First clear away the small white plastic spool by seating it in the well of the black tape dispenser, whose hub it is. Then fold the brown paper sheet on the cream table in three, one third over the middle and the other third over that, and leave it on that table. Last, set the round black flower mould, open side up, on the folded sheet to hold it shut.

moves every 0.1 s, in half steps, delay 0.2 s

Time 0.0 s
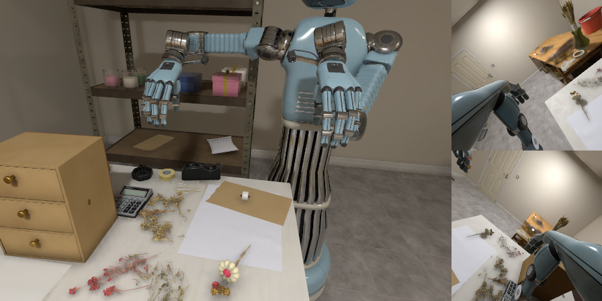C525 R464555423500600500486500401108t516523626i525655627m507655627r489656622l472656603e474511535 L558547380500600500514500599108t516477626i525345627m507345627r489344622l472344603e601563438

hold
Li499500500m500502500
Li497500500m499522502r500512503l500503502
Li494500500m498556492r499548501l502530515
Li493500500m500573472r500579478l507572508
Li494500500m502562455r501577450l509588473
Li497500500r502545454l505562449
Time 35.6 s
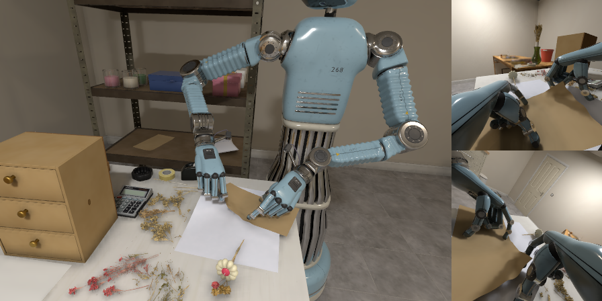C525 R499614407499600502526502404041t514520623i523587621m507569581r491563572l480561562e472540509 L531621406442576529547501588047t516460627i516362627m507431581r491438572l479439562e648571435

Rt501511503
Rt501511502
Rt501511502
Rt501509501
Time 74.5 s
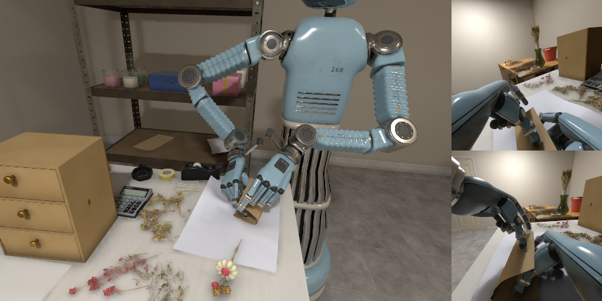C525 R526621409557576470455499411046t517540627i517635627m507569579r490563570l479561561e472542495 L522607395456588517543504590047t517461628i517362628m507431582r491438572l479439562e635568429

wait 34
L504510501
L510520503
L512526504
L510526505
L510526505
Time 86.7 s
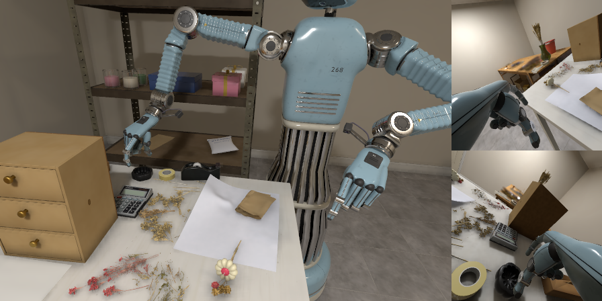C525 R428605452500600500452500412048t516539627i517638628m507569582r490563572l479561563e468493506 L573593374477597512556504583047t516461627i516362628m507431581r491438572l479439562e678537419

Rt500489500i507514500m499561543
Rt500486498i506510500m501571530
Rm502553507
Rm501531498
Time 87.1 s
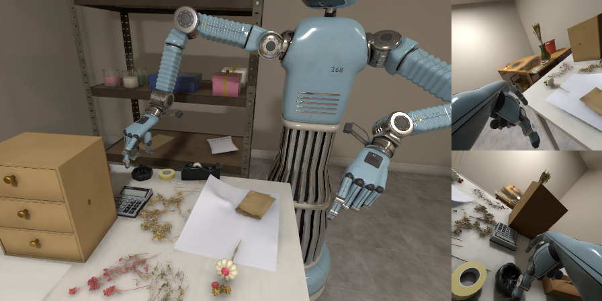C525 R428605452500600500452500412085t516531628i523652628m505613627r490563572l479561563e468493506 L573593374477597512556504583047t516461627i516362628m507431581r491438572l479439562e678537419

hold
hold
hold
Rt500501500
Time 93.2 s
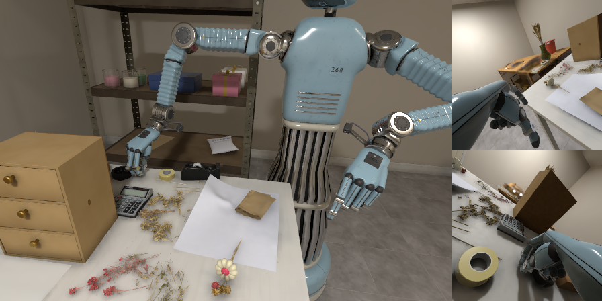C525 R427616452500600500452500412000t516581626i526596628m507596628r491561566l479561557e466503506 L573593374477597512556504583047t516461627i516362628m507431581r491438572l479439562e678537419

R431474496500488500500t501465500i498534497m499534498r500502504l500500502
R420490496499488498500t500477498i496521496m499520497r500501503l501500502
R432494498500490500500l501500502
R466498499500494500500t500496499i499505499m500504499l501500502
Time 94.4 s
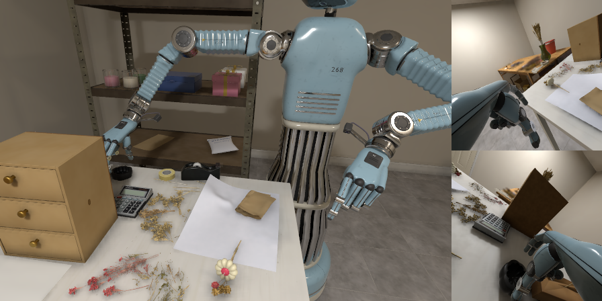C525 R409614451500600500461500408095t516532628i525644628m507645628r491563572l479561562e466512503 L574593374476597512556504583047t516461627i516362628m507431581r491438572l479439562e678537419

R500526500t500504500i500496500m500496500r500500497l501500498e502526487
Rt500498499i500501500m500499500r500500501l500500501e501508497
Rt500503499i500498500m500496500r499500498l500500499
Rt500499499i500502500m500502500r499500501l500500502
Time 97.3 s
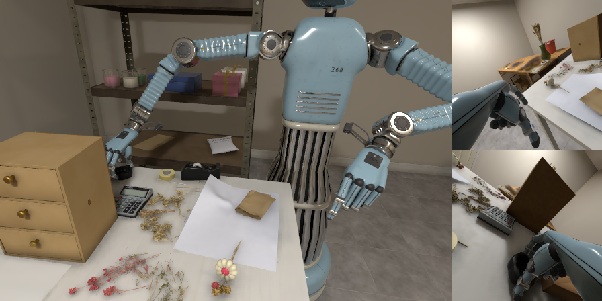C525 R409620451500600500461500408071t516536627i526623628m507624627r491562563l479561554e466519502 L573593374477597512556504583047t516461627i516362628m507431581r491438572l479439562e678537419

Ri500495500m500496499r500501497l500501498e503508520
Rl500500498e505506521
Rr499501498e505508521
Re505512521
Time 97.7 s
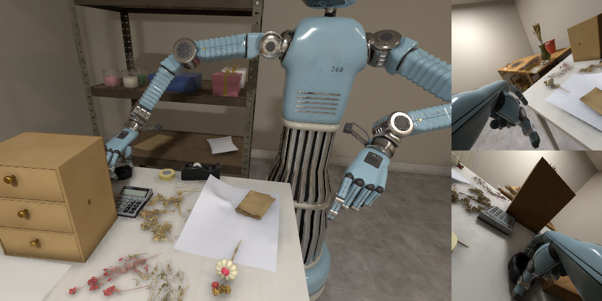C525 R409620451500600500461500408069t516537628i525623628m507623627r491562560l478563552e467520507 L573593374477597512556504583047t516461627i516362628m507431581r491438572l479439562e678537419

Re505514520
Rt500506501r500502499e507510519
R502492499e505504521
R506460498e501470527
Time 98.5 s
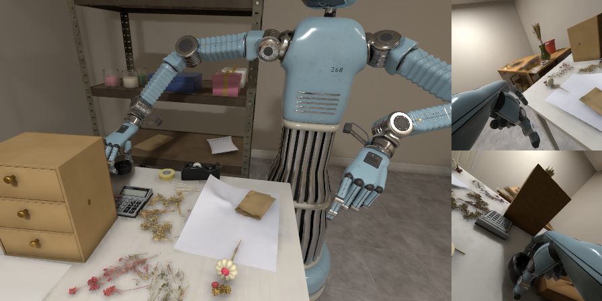C525 R410609451500600500461500408068t516538628i526622628m507623627r491564558l478562551e467510516 L573593374477597512556504582047t516461627i516362628m507431581r491438572l479439562e678537419

R552452480500500500500
R567468475
R584482469499502498500
R594490465499502498500
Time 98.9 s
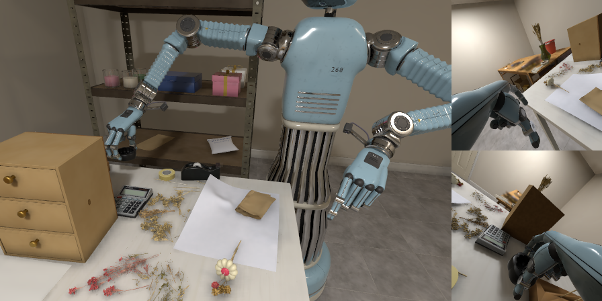C525 R422596446499600500461500408068t516538628i526622628m507623627r491564558l478562551e469497520 L574593374476596512556504583047t516461627i516362628m507431581r491438572l479439562e678537419

R595492463
R597494462
R597496462499502498500
R597496462
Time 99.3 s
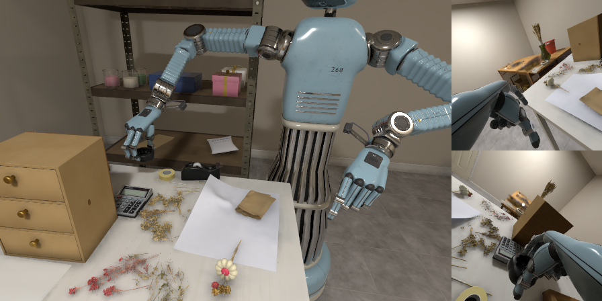C525 R442595439500600500459500409068t516538628i526622628m507623627r491564558l478562551e476516538 L573593374477597512556504582047t516461627i516362628m507431581r491438572l479439562e678537419

R596498460500502500500
R597498462
R597496462
R595498463499502498500
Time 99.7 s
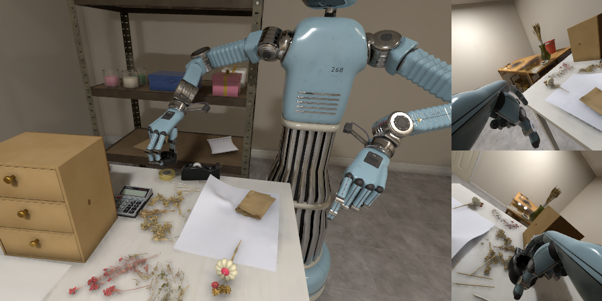C525 R461594431499600500457500410068t516538628i526622628m507623627r491564558l478562551e481534539 L573593374477597512556504583047t516461627i516362628m507431581r491438572l479439562e678537419

R595498463
R597498462t501505500i499495499r499501499
R595500463500502500500
R594504465
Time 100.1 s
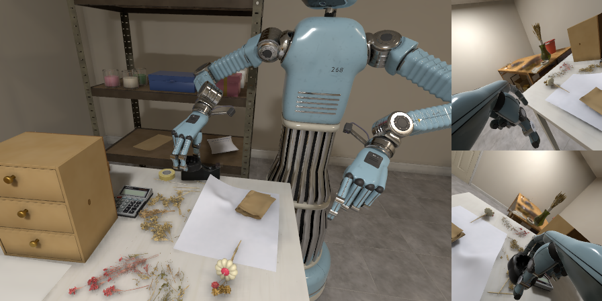C525 R482594423500600500456500410068t516538628i526622628m507623627r491564558l478562551e484549531 L573593374477597511556504583047t516461627i516362628m507431581r491438572l479439562e678537419

R592508466t501507501i500493500m500494500
R588516467
R582522469
R579526473
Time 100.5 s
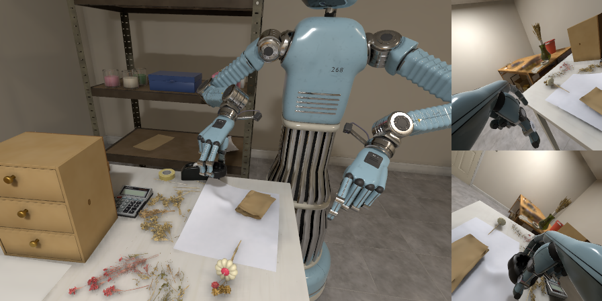C525 R502595416499600500455499411067t517538627i525622627m507622627r490565557l478562551e491564518 L573593374477597511556504583047t516461627i516362628m507431581r491438572l479439562e678537419

R578528475
R576530476e546540456
R576532474e547536458
R559524480e540526469
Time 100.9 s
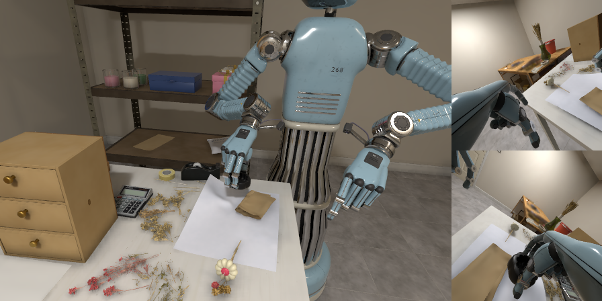C525 R521602409499600500455500411066t517539627i526622628m507622628r490565557l478562551e501575507 L574593374477597511556504583047t516461627i516362628m507431581r491438572l479439562e678537419

R529510492499500498500e519512487
hold
R498500501
hold
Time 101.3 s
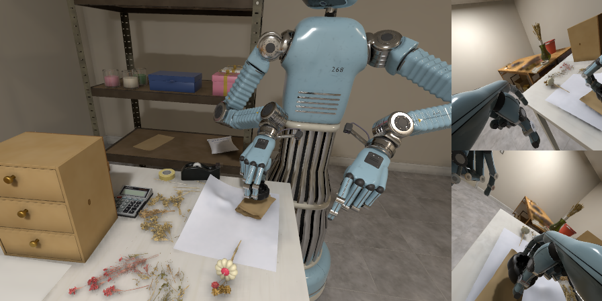C525 R529605407500600500455500411066t517539627i526622628m507622628r490565557l478562551e507578503 L574593374477597512556504583047t516461627i516362628m507431581r491438572l479439562e678537419

R501510502
R503526508
R505536509
R504536505
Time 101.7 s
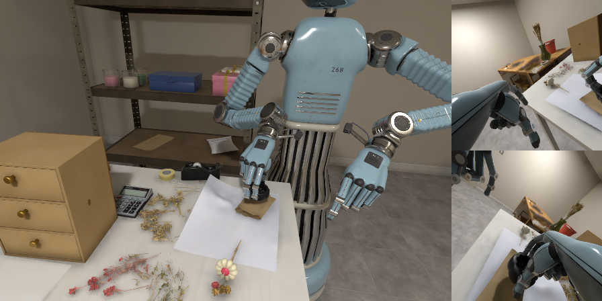C525 R529607407500600500455500411066t517539627i526622628m507622628r490565557l478562551e507578505 L573593374476597512556504583047t516461627i516362628m507431581r491438572l479439562e678537419

R503532503
R501526502
R500524500
R500520500
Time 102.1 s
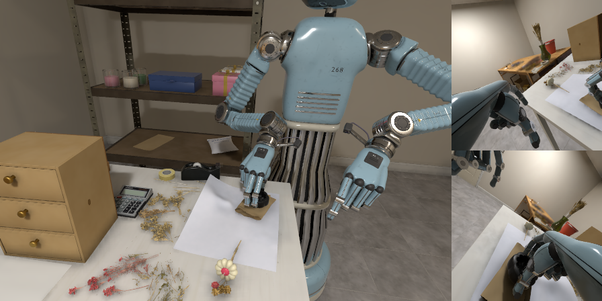C525 R530615408500600500455500411066t517539627i526621628m507622628r490565557l478562551e509579508 L573593374476597512556504583047t516461627i516362628m507431581r491438572l479439562e678537419

R500514500
hold
hold
hold
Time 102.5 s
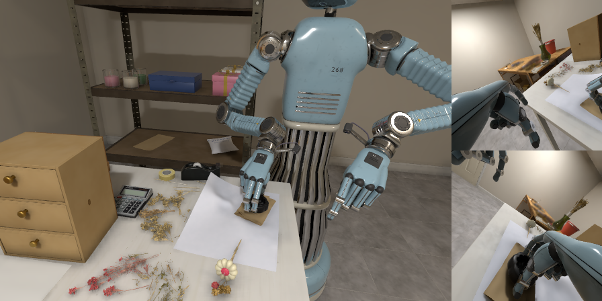C525 R530618408500600500455500411066t517539627i526622628m507622628r490565557l478562551e509579508 L574593374476597512556504583047t516461627i516362628m507431581r491438572l479439562e678537419

hold
hold
hold
hold
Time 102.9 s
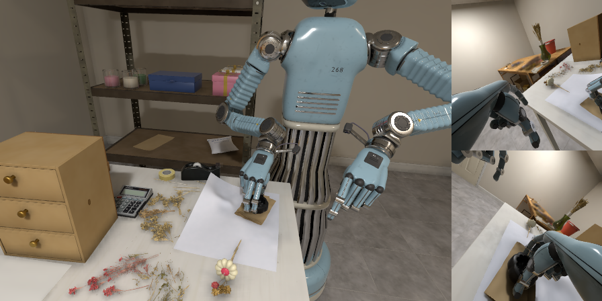C525 R530618408500600500455500411066t517539627i526622628m507622628r490565557l478562551e509579508 L574593374476597512556504583047t516461627i516362628m507431581r491438572l479439562e678537419

hold
hold
hold
Rt499505501i500495500m499496499
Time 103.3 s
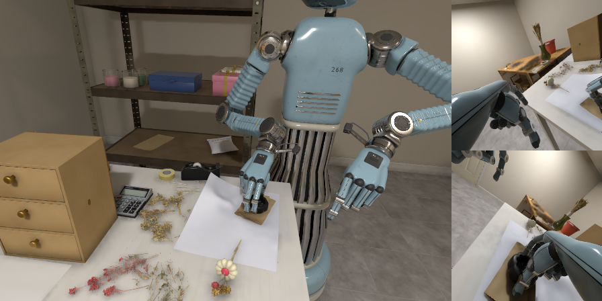C525 R530618408500600500455500411066t517539627i526622628m507622628r490565557l478562551e509579508 L574593374476597512556504583047t516461627i516362628m507431581r491438572l479439562e678537419

Rt500502500i500498500m500498500
Rt500499500i500501500m500501500
Rt501497500i500503500m500503500
Rt500495500i500505500m500505500
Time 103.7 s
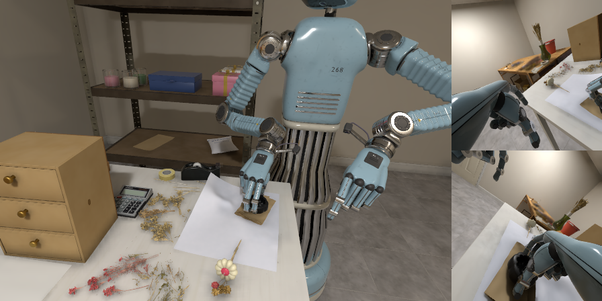C525 R530618408500600500455500411068t517538627i526622628m507622628r490565557l478562551e509579508 L574593374476597512556504583047t516461627i516362628m507431581r491438572l479439562e678537419

Rt500490500i499519499m500523499r500501504l500500503
Rt499487497i500520499m500521499r500498508l500500505
Rt499491498i500514499m500514499r501496508l501499504
Rt500500499r500498507l502499507
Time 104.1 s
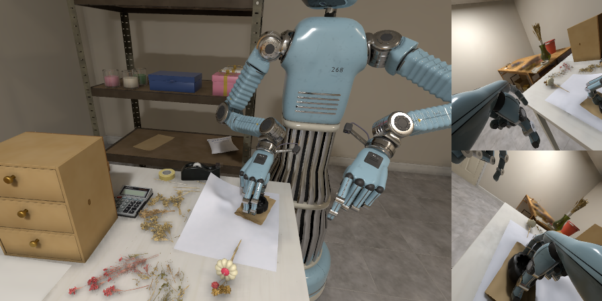C525 R530618408500600500455500411095t517529627i525639627m507641628r490565561l478562554e509579508 L574593374476597512556504583047t516461627i516362628m507431581r491438572l479439562e678537419

Rt500506502r500502504l501500504
Rt500508502r500502504l501501503
Rt500507500r500500503l501500502
Rr500500502l501500502
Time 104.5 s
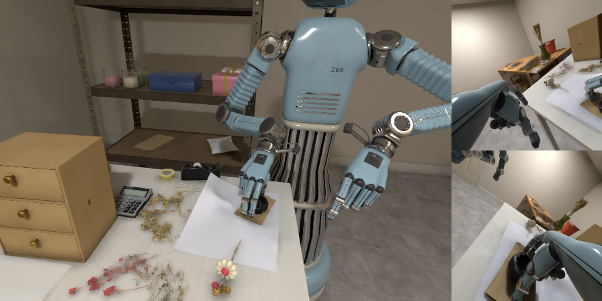C525 R530618408500600500455500411096t516531627i526643627m507644627r491564569l479562560e509579508 L574593374476597512556504583047t516461627i516362628m507431581r491438572l479439562e678537419

R501496502r500499502
R501474502t500501500l501500501
R498448501l501499501e487494486
R488430502e477490483
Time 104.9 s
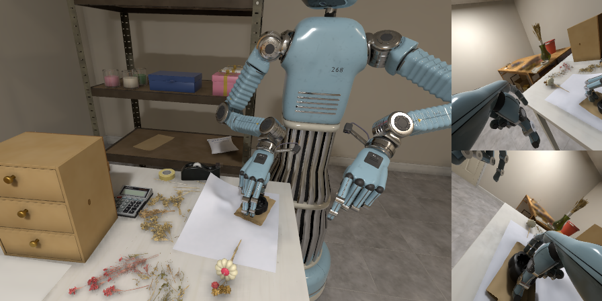C525 R530616408500600500455500411092t516535627i526643627m507644627r491563571l479561562e509579508 L574593374476597512556504583047t516461627i516362628m507431581r491438572l479439562e678537419

R475424507e470486487
R455424511e461476497
R439426515e451466506
R430428518e447460512
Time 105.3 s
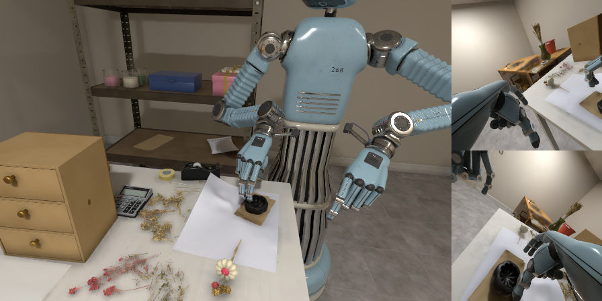C525 R523598409500600500455500411092t516535627i526643627m507644627r491563572l480561562e502576506 L574593374476596512556504583047t516461627i516362628m507431581r491438572l479439562e678537419

R432430517e456466513
R451444506e539528510
R470472504e607570503
R487494505e583550501
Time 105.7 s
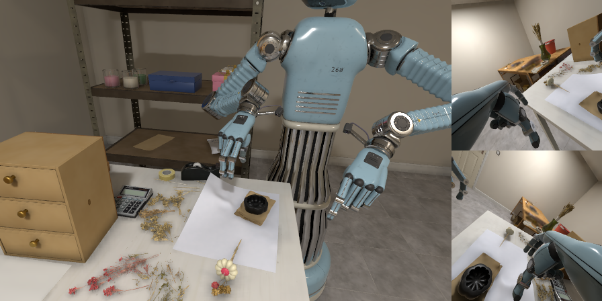C525 R511586412501600500456500410092t516535627i526643627m507644627r491563572l480561562e499573509 L573593374477597512556504582047t516461627i516362628m507431581r491438572l479439562e678537419

hold
hold
hold
hold
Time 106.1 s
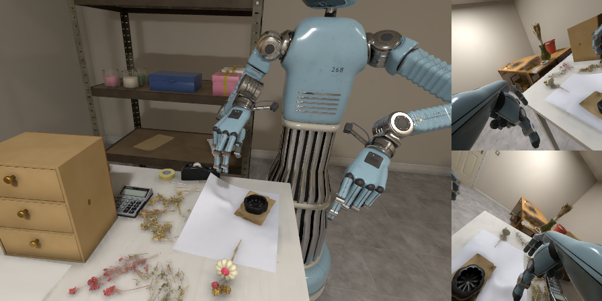C525 R509585412500600500455500411092t516535627i526643627m507644627r491563572l480561562e509579509 L573593374477597512556504583047t516461627i516362628m507431581r491438572l479439562e678537419

hold
hold
hold
hold
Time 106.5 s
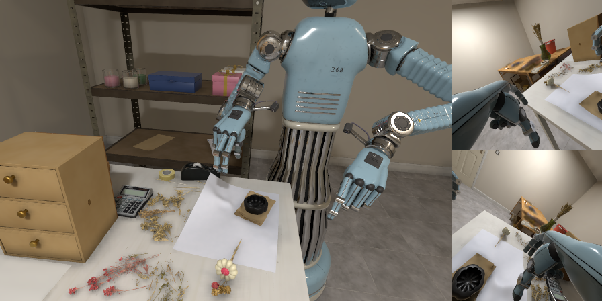C525 R509585412500600500455500411092t516535627i526643627m507644627r491563572l480561562e509579509 L573593374477597512556504583047t516461627i516362628m507431581r491438572l479439562e678537419

hold
hold
hold
hold
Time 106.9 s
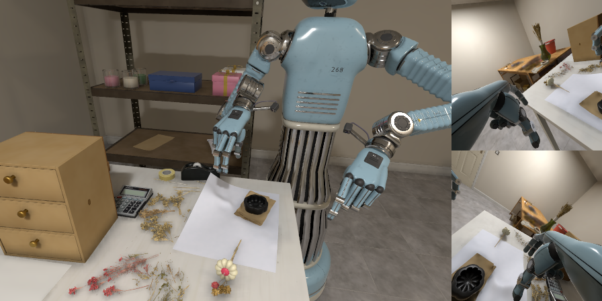C525 R509585412500600500455500411092t516535627i526643627m507644627r491563572l480561562e509579509 L574593374476597512556504583047t516461627i516362628m507431581r491438572l479439562e678537419

hold
hold
hold
hold
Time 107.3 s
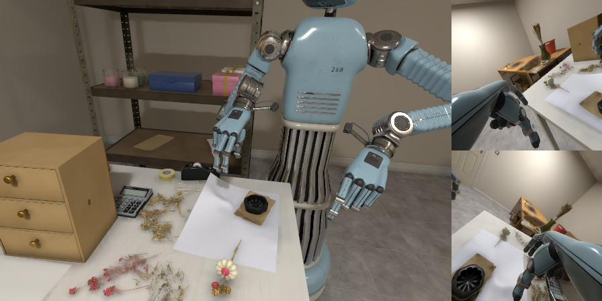C525 R509585412500600500455500411092t516535627i526643627m507644627r491563572l480561562e509579509 L574593374476597512556504583047t516461627i516362628m507431581r491438572l479439562e678537419

done
